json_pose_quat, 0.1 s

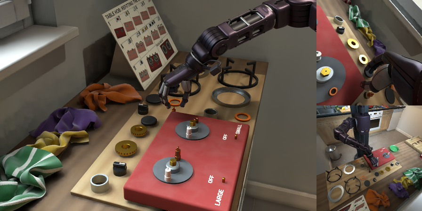R 599 -29 100, 1 1 -100, 84 55 2, 26, tips 13 20 104, 20 58 105, 5 59 105, -8 33 55, -18 33 50. Base. Camera 201 756 586, 44 -76 -49, -87 -50 0
{"arm": {"position": [0.599, -0.029, 0.100], "rotation": [0.004, 0.475, 0.880, 0.007], "gripper": 0.026, "thumb": [0.013, 0.020, 0.104], "index": [0.020, 0.058, 0.105], "middle": [0.005, 0.059, 0.105], "ring": [-0.008, 0.033, 0.055], "little": [-0.018, 0.033, 0.050]}, "base": [0.000, 0.000, 0.000]}

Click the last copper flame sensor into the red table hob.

{"arm": {"position": [0.623, -0.068, 0.085], "rotation": [0.001, 0.475, 0.880, 0.000], "thumb": [0.012, 0.020, 0.104], "index": [0.021, 0.059, 0.105]}}
